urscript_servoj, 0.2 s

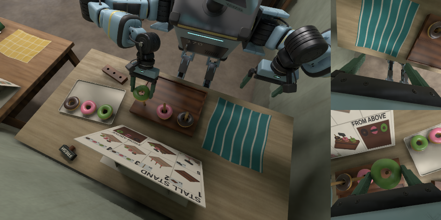R joints 148 46 -101 123 77 -81 82, 527 -188 948, 50 -3 -86, -6 -100 0, 80. L joints 145 57 -78 119 -64 110 -112, 402 261 1025, 0 0 -100, 0 -100 0, 110. Torso joints 305. Base. Camera 821 25 1509, -40 -14 -91, -34 94 0
servoj([2.5809, 0.8010, -1.7674, 2.1425, 1.3519, -1.4131, 1.4240]) # right
rq_move(70) # right
servoj([2.5230, 0.9957, -1.3546, 2.0823, -1.1207, 1.9117, -1.9545]) # left
rq_move(0) # left
set_torso([0.305])
set_base([0.000, 0.000, 0.0000])

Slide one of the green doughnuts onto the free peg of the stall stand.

servoj([2.5574, 0.8019, -1.7778, 2.1518, 1.3216, -1.4022, 1.4390]) # right
rq_move(73) # right
